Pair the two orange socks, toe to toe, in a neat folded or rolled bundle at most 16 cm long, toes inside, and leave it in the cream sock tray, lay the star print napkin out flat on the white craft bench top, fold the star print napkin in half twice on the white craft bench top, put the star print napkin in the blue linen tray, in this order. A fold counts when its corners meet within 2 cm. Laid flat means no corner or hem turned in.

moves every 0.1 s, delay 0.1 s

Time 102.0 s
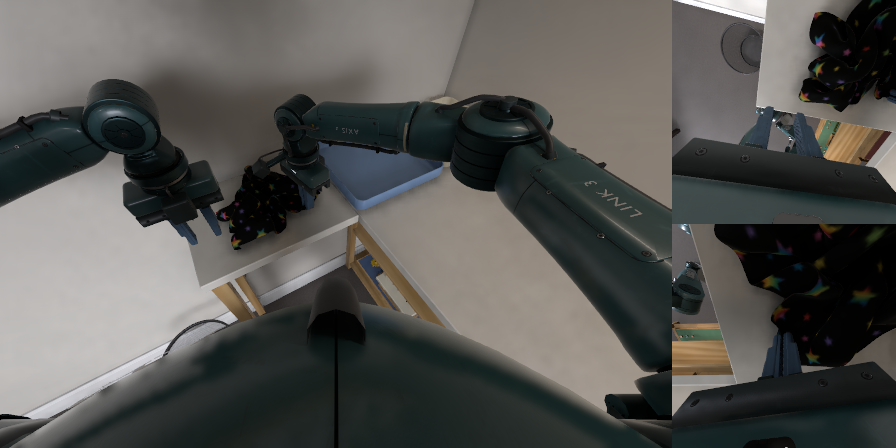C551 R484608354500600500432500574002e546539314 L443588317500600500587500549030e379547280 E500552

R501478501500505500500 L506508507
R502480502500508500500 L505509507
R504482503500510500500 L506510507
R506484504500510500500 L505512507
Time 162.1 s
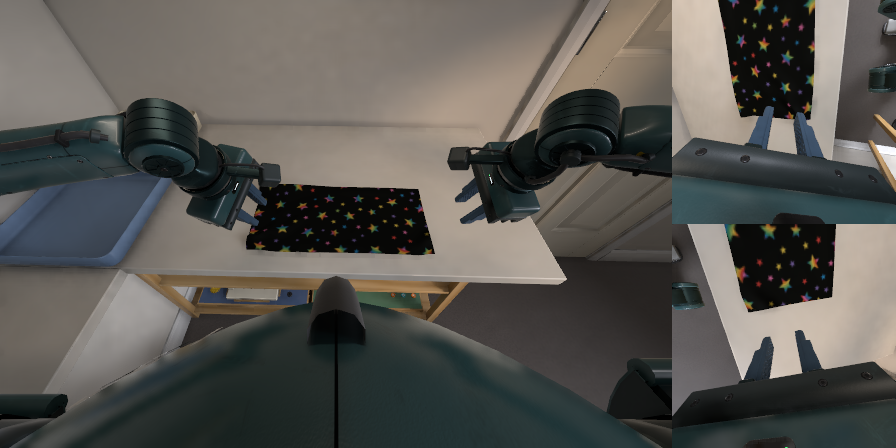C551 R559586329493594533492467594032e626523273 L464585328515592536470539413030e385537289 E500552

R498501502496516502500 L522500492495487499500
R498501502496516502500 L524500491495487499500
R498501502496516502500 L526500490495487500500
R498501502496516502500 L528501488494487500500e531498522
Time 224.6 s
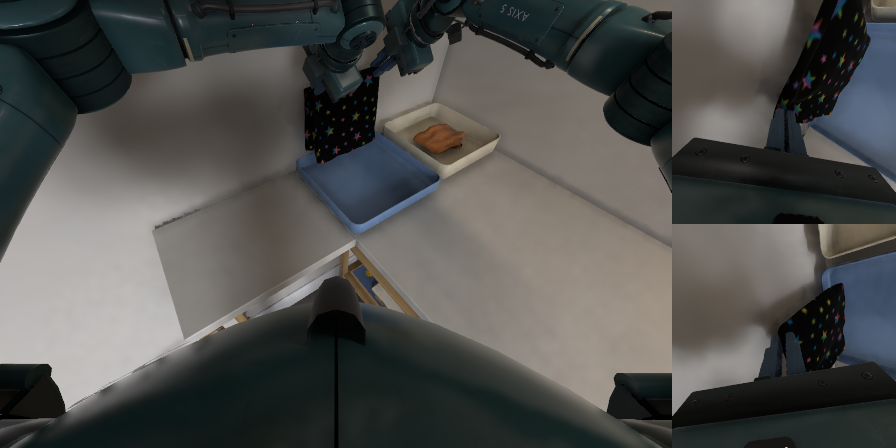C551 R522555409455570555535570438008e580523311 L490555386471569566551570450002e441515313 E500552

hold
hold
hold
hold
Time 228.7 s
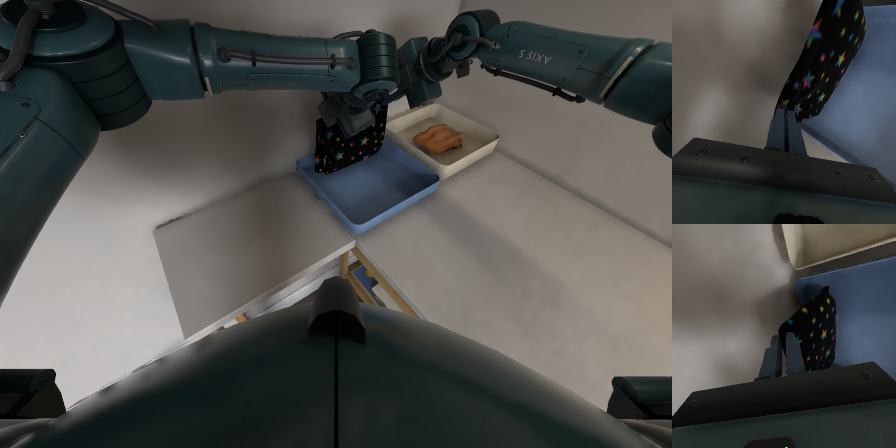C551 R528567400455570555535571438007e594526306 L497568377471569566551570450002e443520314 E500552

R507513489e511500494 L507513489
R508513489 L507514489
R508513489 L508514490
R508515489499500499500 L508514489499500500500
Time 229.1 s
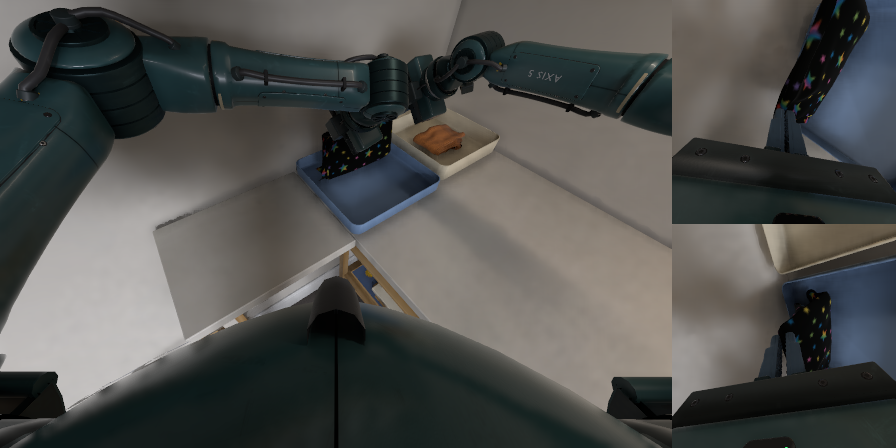C551 R531573395455570555535571439007e599527303 L500574372470569566551570449002e446522314 E500552

R508514489498500499500 L508513489
R508514488 L507513489498500499500
R508514487498500499500 L507514489
R508514488 L507514488498501499500
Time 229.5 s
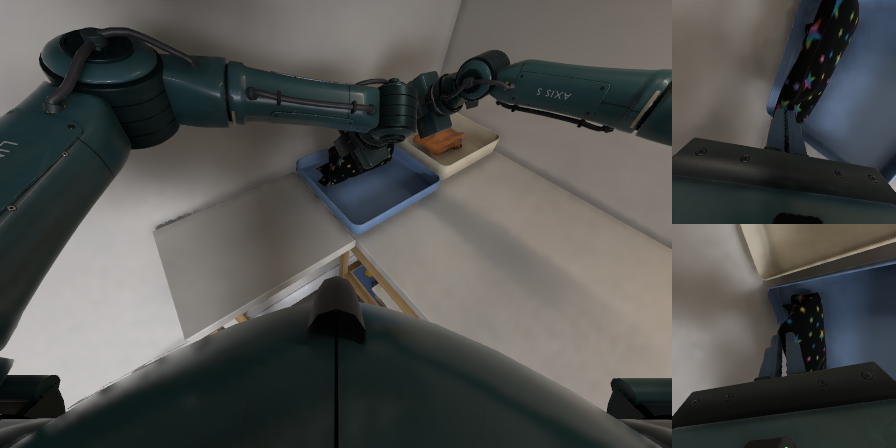C551 R535579390456572554536569437007e603529300 L503579368470570564551569448002e448525315 E500552

R508513489498499499500 L507515488
R508514488 L507515489498500499500e505506500
R508514488498500499500 L507515489498500499500
R508515489497500498500 L507514489497500498500
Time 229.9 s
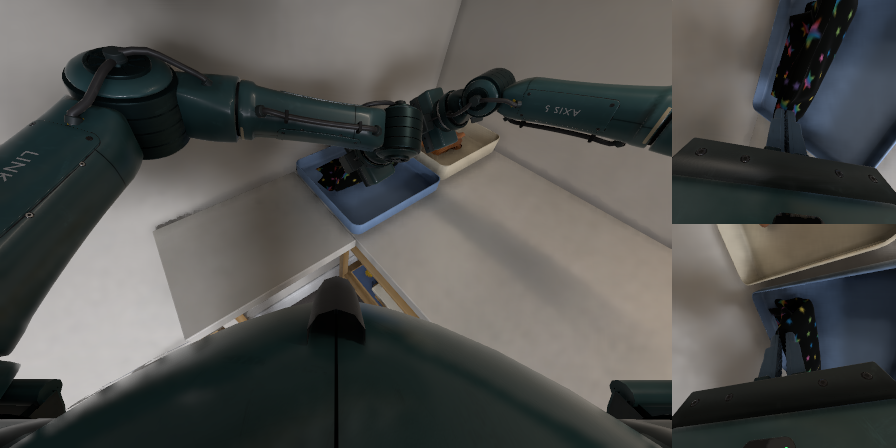C551 R537584386456573552537567436007e607530297 L506585364472572563551567446002e450529315 E500552

R508515490497500497500 L507514488497501498500
R508514490496500497500 L507514489496501497500
R507513490496499497500 L507514489496501497500
R507513491496499497500 L507513490496501497500
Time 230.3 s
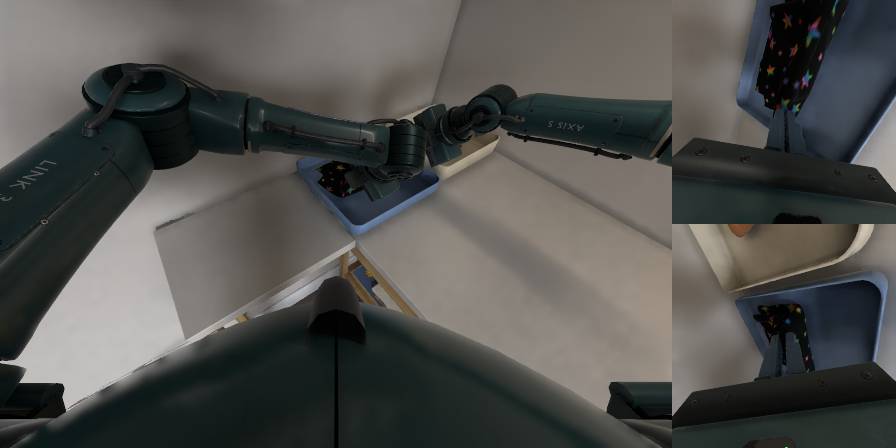C551 R541592380459577548539563433008e609532296 L509592358475576560553563443002e451532315 E500552

R506512492497500498500 L506512490497501498500
R504507494498500499500 L504507494498500499500
R502502498499500499500
R501500500 L500500500
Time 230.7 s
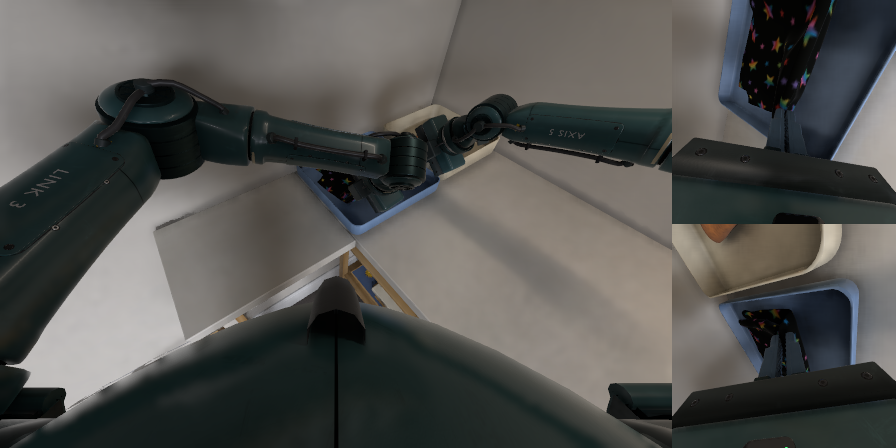C551 R544596377461580545542559431008e610533295 L512597354478579557554558440002e452535315 E500552

hold
hold
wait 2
R501504498499500499500 L502504498498500499500
R502508496497500498500 L504507495496501499500
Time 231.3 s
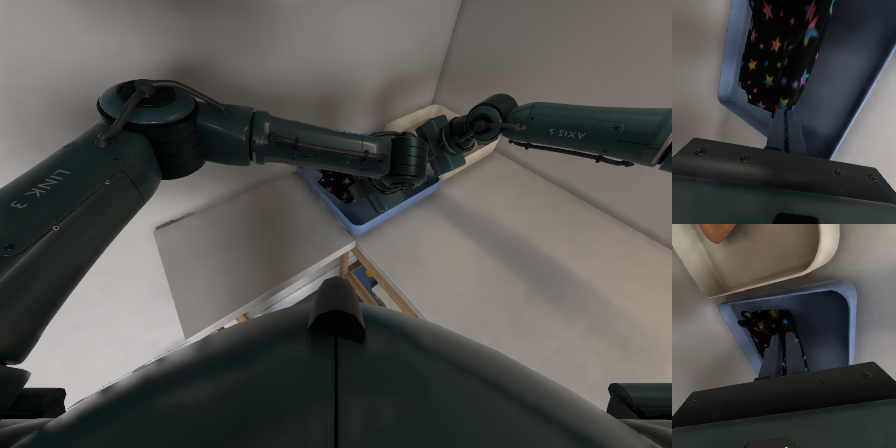C551 R544597377461581544542558430008e610532295 L512597354478580556554558439002e452535315 E500552

R503510495496500498500 L505509493494501499500
R504509494496499497500 L505509493494501498500
R504509494496499497500 L505509494494501498500e501502500
R504508495496499497500e497498502 L504508494494501498500
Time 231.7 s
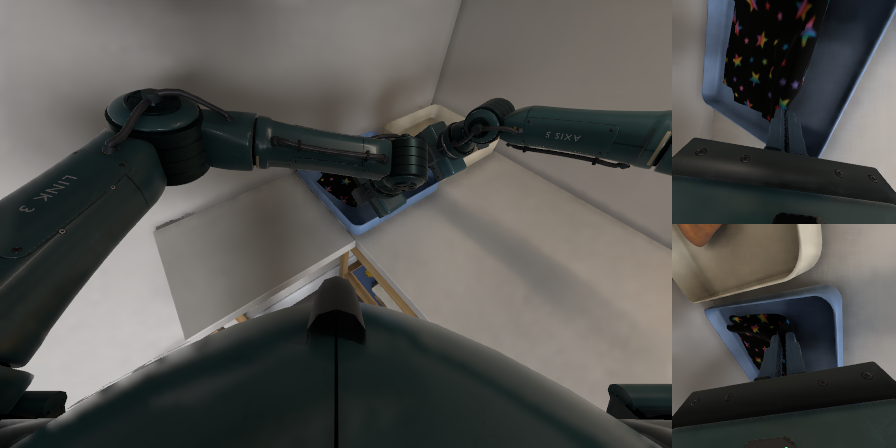C551 R545600375464585539545553427007e609533295 L514601352481584550555551434002e452538314 E500552

R504507496496500497500 L504506494494501499500
R503505496496500497500 L504505495494500498500
R502506495496500497500 L504506495494500498500
R503505496497499498500 L503505496495501499500
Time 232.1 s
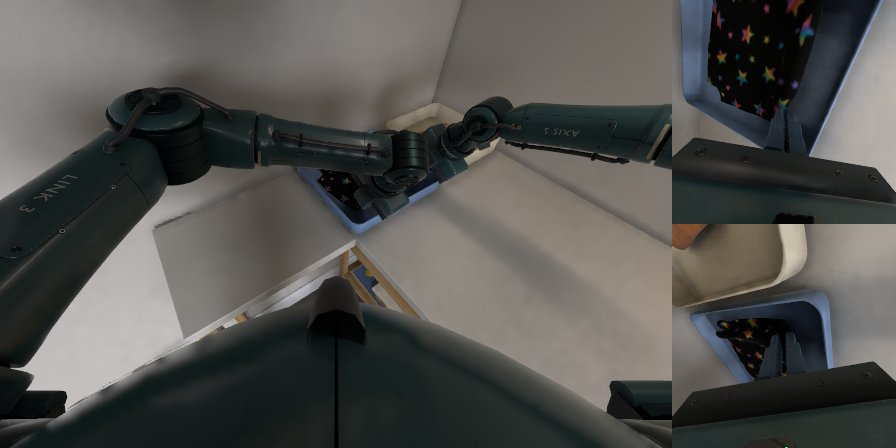C551 R547602373468588534547546425007e608531296 L516602349483589543556544430003e453537314 E500552

R502502498498500499500 L501503497497501499500
L501502499
L500501500
hold
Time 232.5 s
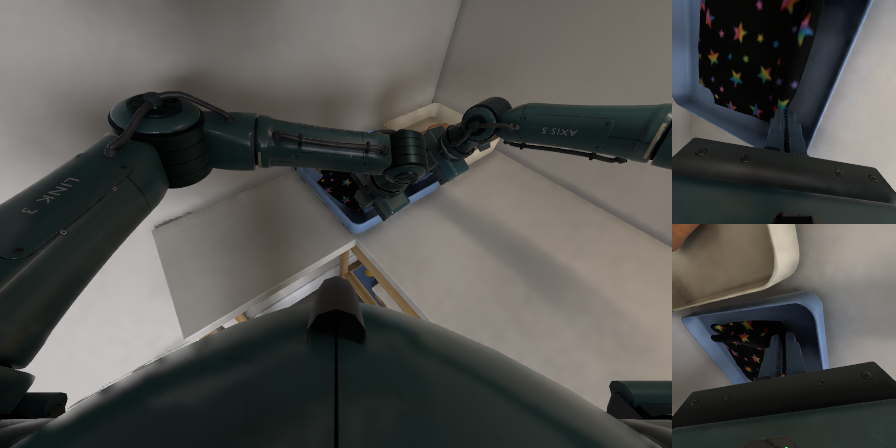C551 R547603372469590532548543424007e608531297 L517603348485591539555541427003e452539314 E500552

hold
R500500500500499500514 L500500500500500500512
R500500500500499500512
R500501500500500500500
hold
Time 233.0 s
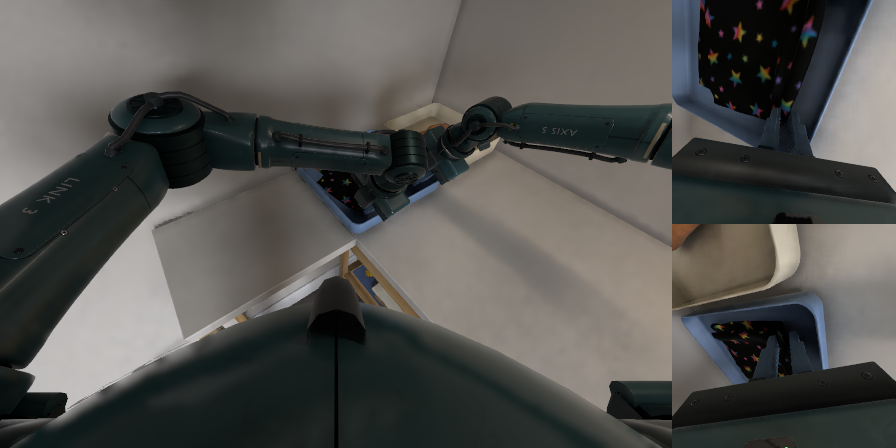C551 R547603372469590531548543424020e608531297 L517603348485591539555541427015e452539314 E500552

R499500500
hold
R500498500 L500498499
R502495499 L500495498
R503491497 L501491497
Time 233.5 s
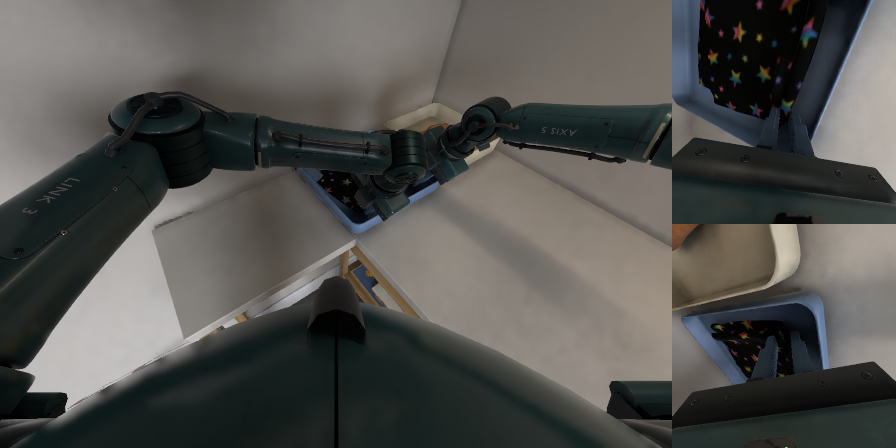C551 R547603372469590532548543424019e607531297 L517603348485591539555541427015e452539314 E500552

R504488496 L502487495
R505485494 L503483493
R506482492 L503481492
R508480492 L503479492
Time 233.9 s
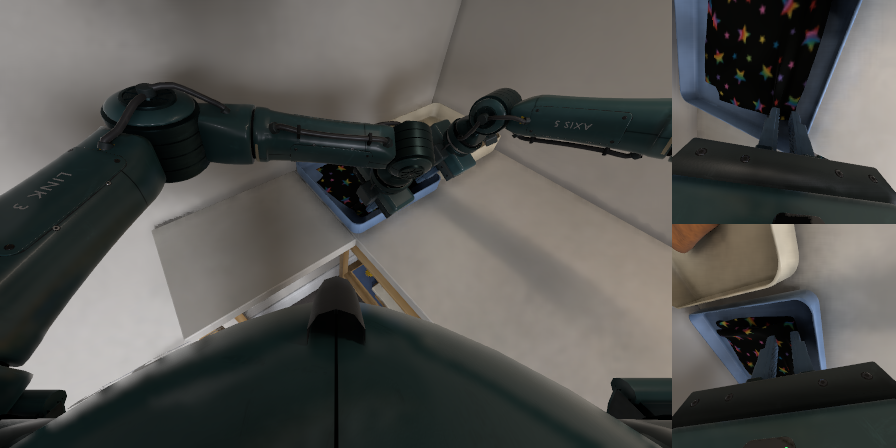C551 R549598370469590532548544424019e610529294 L517598346485591539555541427015e452536314 E500552

R508479493 L503479491
R506482494 L503481492
R505485496 L503486494
R503491497 L503491496
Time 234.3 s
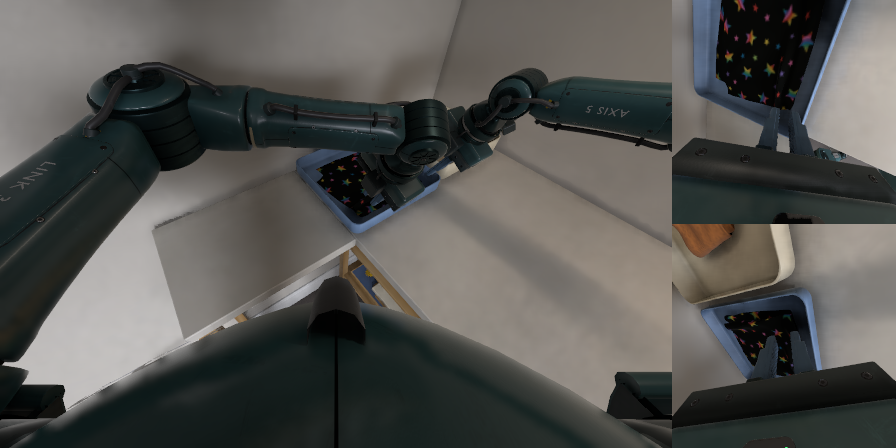C551 R552591367469590532548544424019e614526290 L518590343485591539555541427015e452532314 E500552

hold
hold
hold
hold
hold
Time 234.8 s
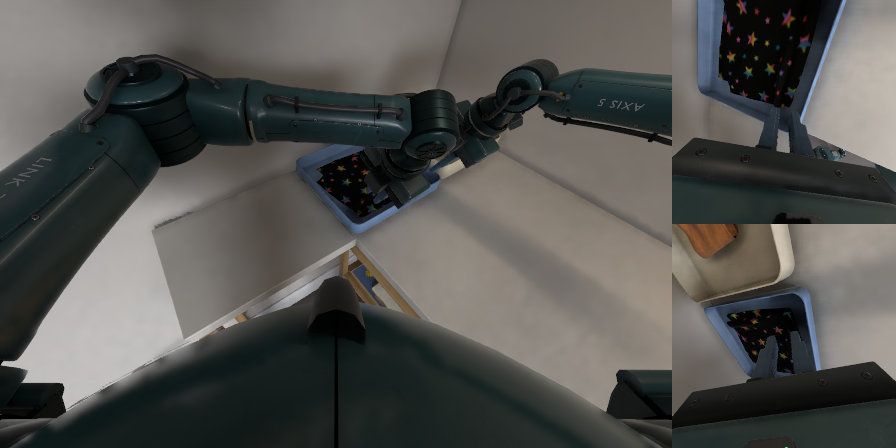C551 R553587366469590532548544424019e615525289 L519587342485591539555541427015e453531314 E500552

hold
R500501500
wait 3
L498500505500495497485
L496500509500491494500
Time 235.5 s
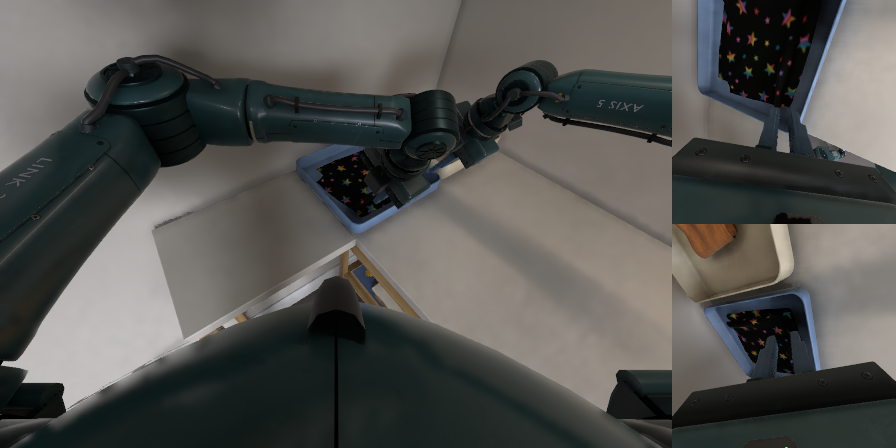C551 R553588366469590532548544424019e614525289 L519587342485591539555541427015e453531314 E500552

L495500512500489492500
L495501511500489492500e489501501
L494501512500489491500
L494501512500489491500
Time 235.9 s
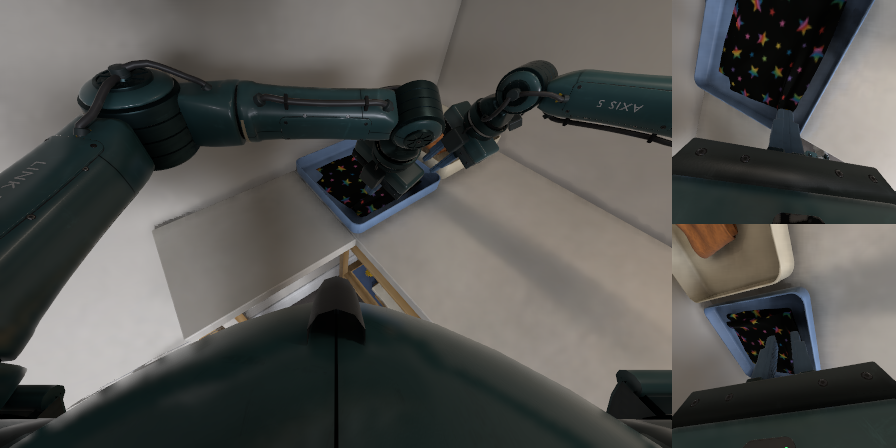C551 R553588366469590532548544424019e614525289 L517588346489592537569534437000e449533315 E500552

L493501512500488491500
L494500511501488491500
L493500511501487491500
L493500511500488491500
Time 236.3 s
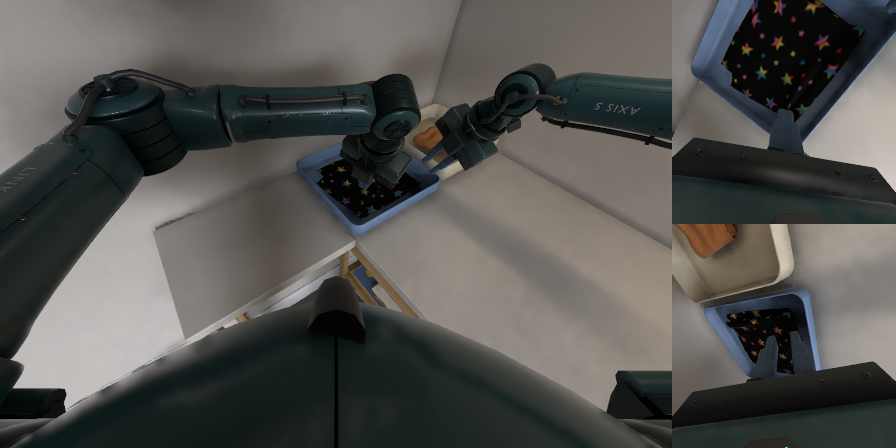C551 R553589366469590532548544424019e614526289 L515588351495593536583524450000e444535315 E500552

L492501513500488491500
L492502513500487490500
L492502513500487490500
L491501513501487491500
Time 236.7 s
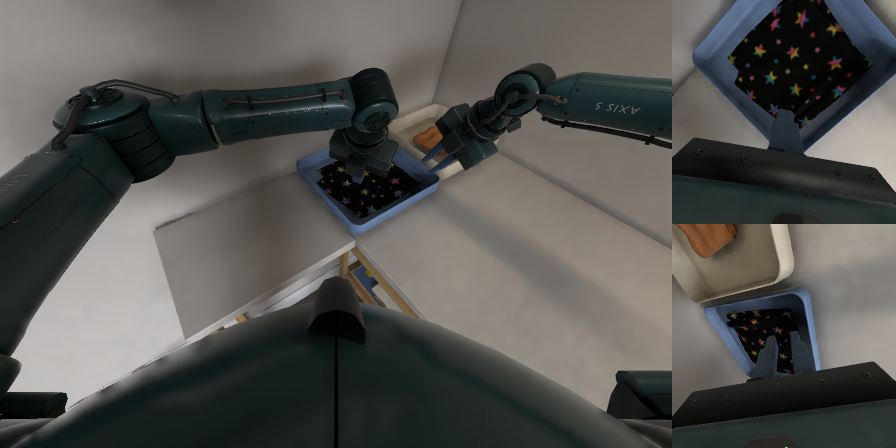C551 R553589366469590532548544424019e614525289 L512589356501593536594512467000e439538315 E500552

L491501512501487492500
L490501511501486492500
L488501513501485493500e491501499
L486501513501485495500
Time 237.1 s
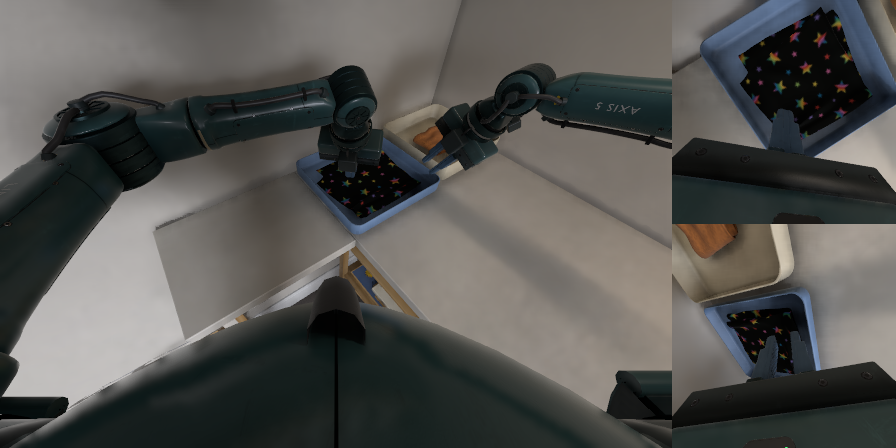C551 R553589366469590532548544424019e614525289 L508589361505593538599500486000e434541314 E500552

L485502513501485496500
L484504513501485496500
L484504514501485495500
L485504513501485495500
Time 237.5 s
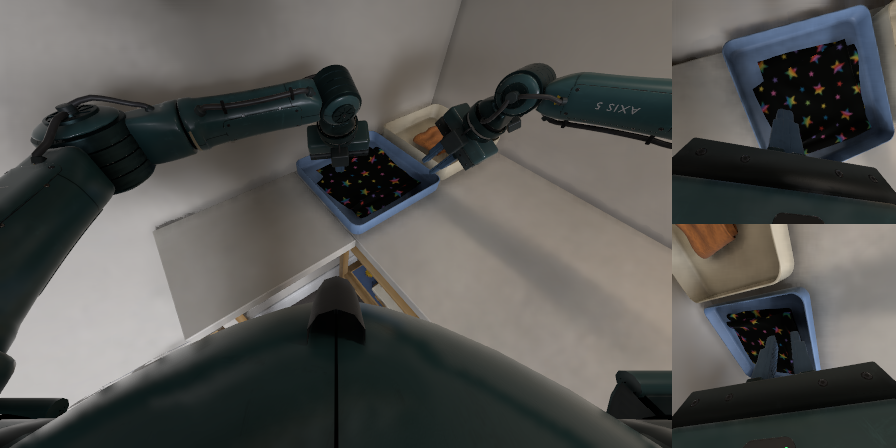C551 R553589366469590532548544424019e614525289 L502590366504592539600494506000e431542314 E500552

L486505511501485496500
L486507510501486496500
L488508508501486496500
L490508506501486496500
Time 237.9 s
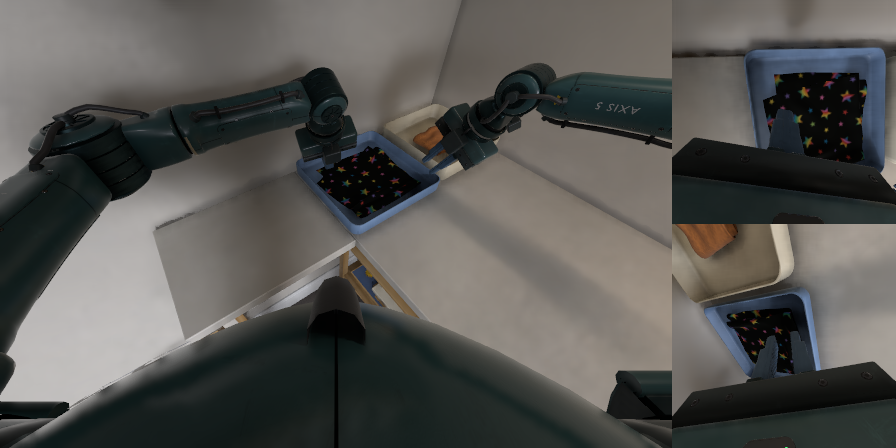C551 R553589366469590532548544424019e614525289 L495593372500591541594486530000e429544313 E500552

L493509504501487496500
L495512504501489497500
L496521503501494498500e500508499
L498528501
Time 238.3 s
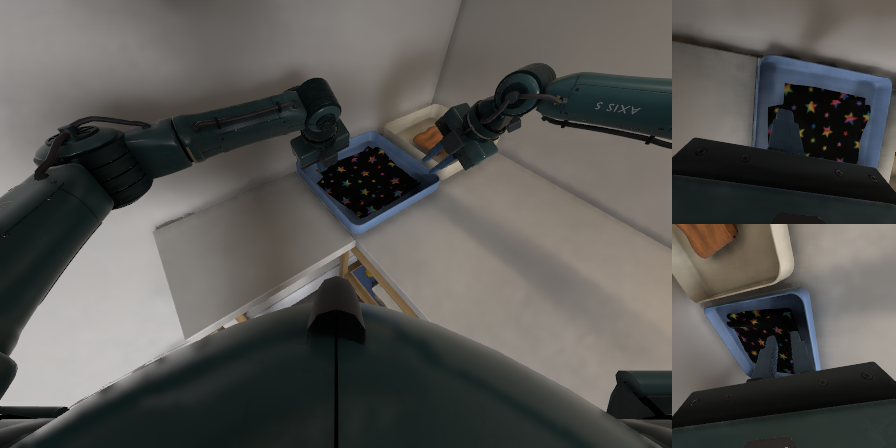C551 R553589366469590532548544424019e614525290 L492597374497591542586480547000e428547312 E500552

L498521500
L500508499500500500500
hold
hold
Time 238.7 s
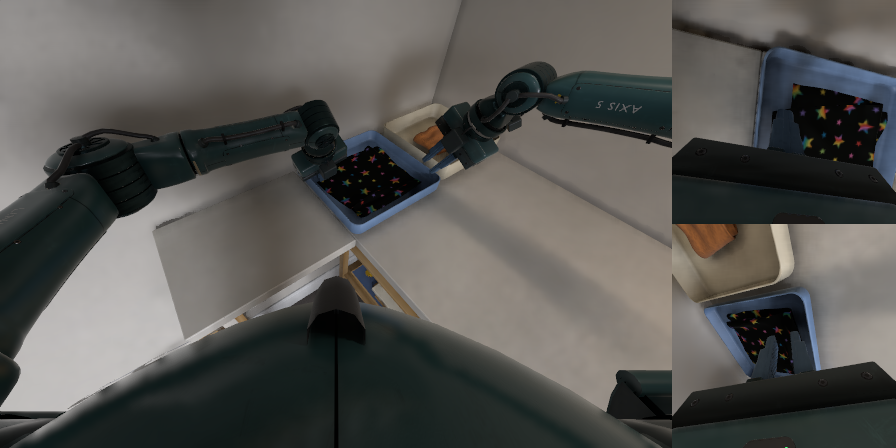C551 R553588366469590532548544424019e614525289 L491604374497590543585479549000e428550312 E500552

L500503500
L500505500
L500505500
hold
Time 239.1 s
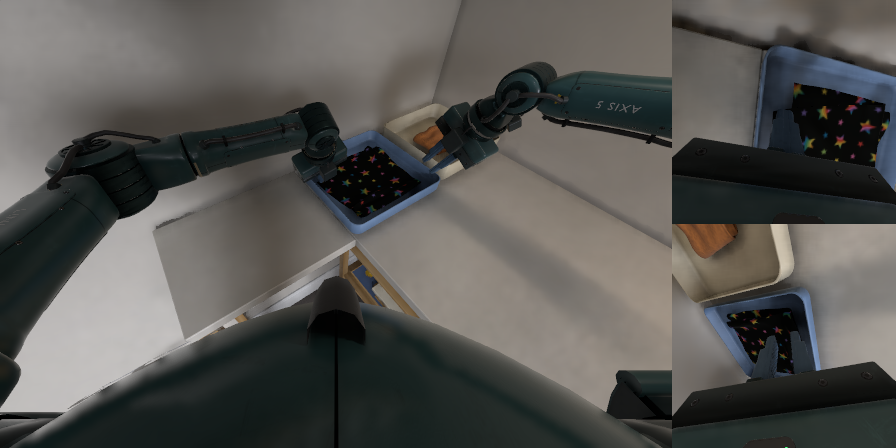C551 R553588366469590532548544424019e614525289 L491605374497590543585479549000e428551312 E500552

hold
hold
L500501500
L500502499
hold
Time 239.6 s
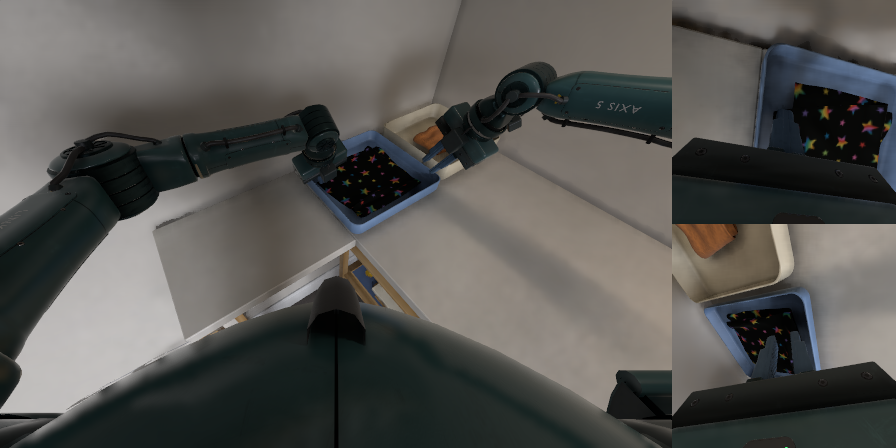C551 R553588366469590532548544424019e614525289 L491606374497590543585479549000e429551312 E500552

L500501500
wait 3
L500502500
L499502503500500499500
L498502505501500498500
L498502508503501498500
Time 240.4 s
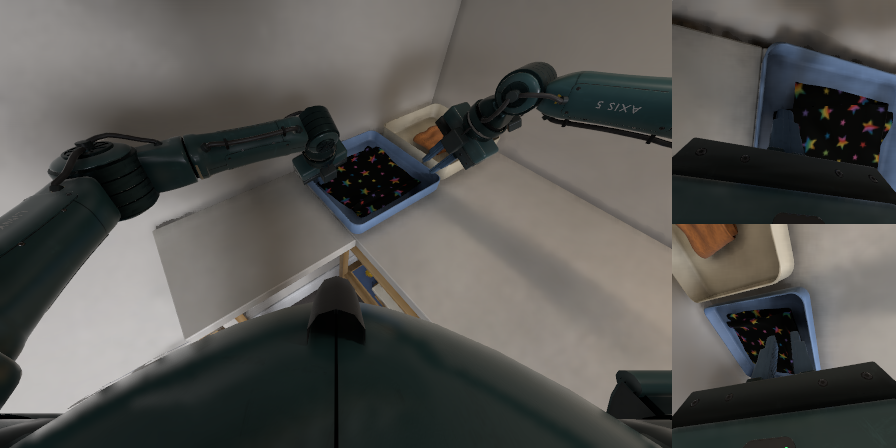C551 R553588366469590532548544424019e614525290 L491606375498590543585479548000e428551312 E500552

L498502509504502498500
L498502509504502498500
L497502509504502498500
L498502506
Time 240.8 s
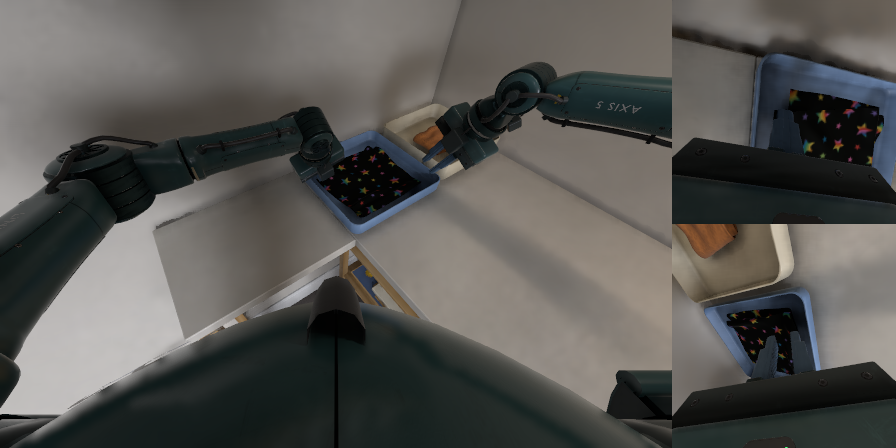C551 R553588366469590532548544424019e614525290 L490606378502588547585474545000e427552311 E500552

L499502503
hold
hold
L500502503501501499500
L500502507503501497500
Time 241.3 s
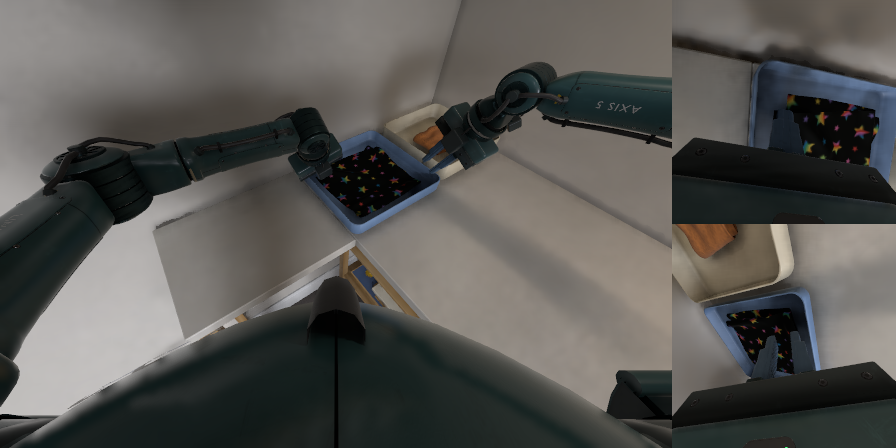C551 R553588366469590532548544424019e614525290 L490606379503587549585472544000e426552311 E500552

L500502509504502497500
L499502509504502497500
L499502508504502497500
L498502507503502498500
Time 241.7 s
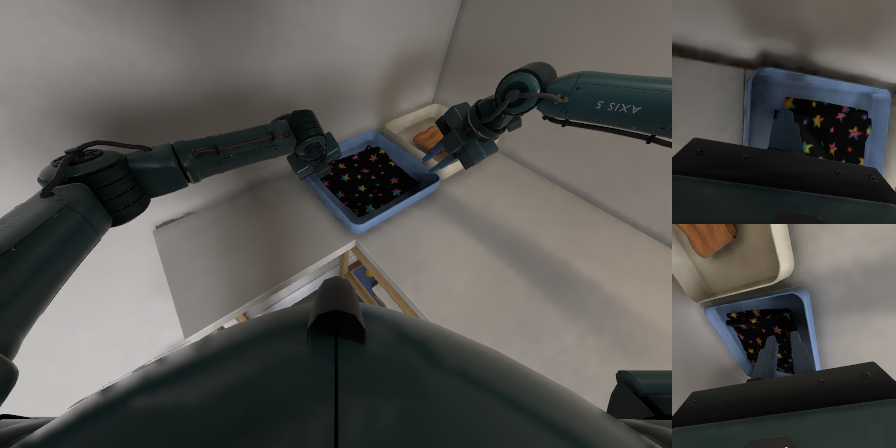C551 R553588366469590532548544424019e614525290 L490606382508584553585467540000e425553310 E500552

L499502505502501499500
hold
hold
hold
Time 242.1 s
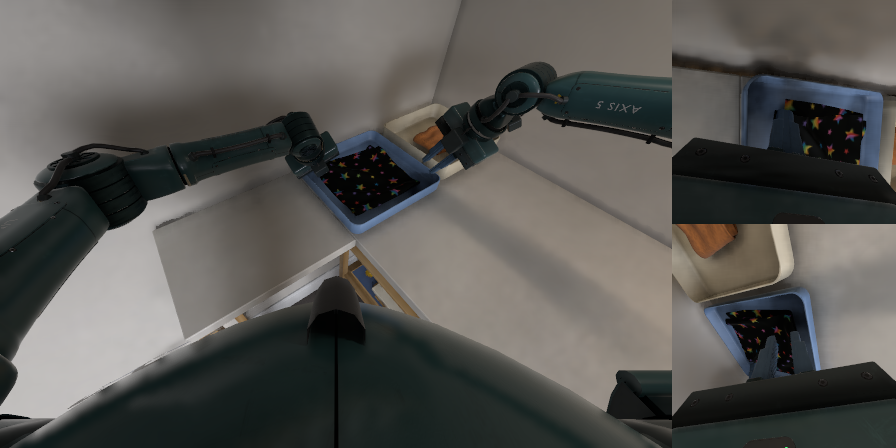C551 R553588366469590532548544424019e614525290 L490606384510582556585464538000e424554310 E500552

L500497499499499501500
L500491498498498502500e503490504
L501486497497498502500
L501485496495498502500
L501486495494498502500
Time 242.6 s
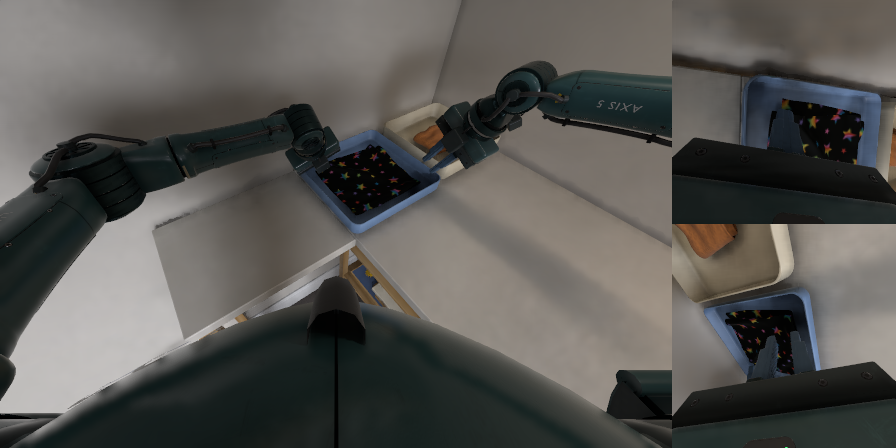C551 R553588366469590532548543424019e614525289 L490602383507584554585467540000e424551311 E500552

L500487494495498502500
L500489493495498502500
L501490494495499502500
L501493497
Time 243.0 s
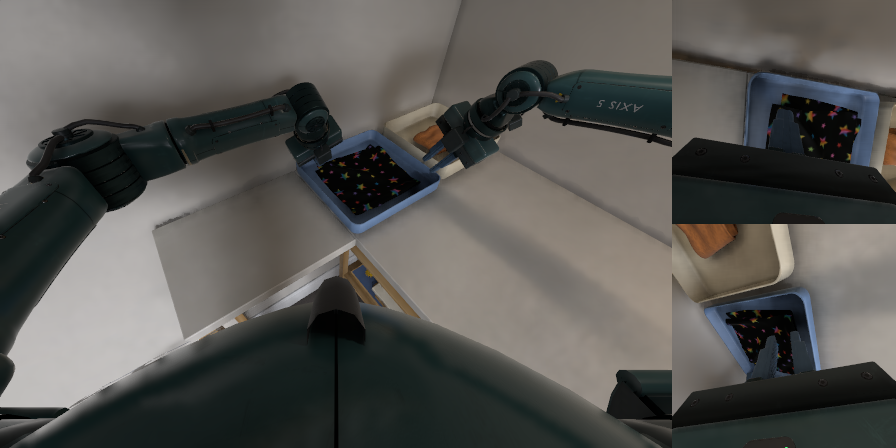C551 R553588366469590532548544424019e614525289 L490597381503588547585473545000e426547312 E500552

hold
R500500500
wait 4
L499501501
hold
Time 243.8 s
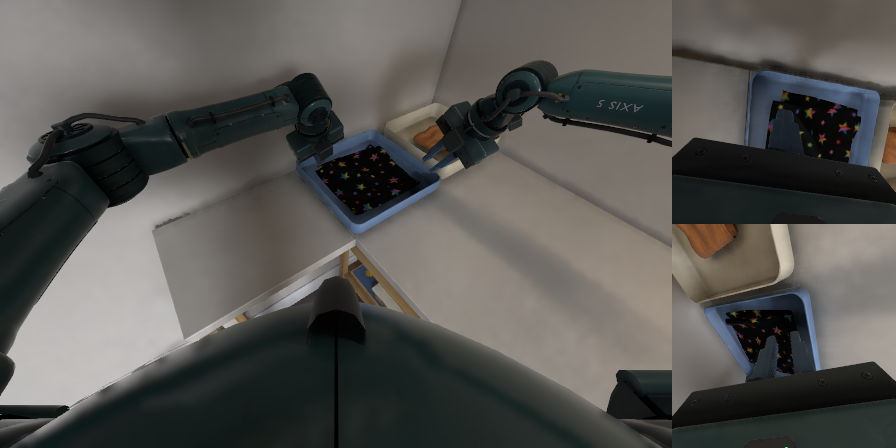C551 R553588366469590532548544424019e614525289 L490595380502589545585475546000e427546312 E500552

hold
hold
R498500504502496497510 L499498499
R495500508504491493500 L497496498
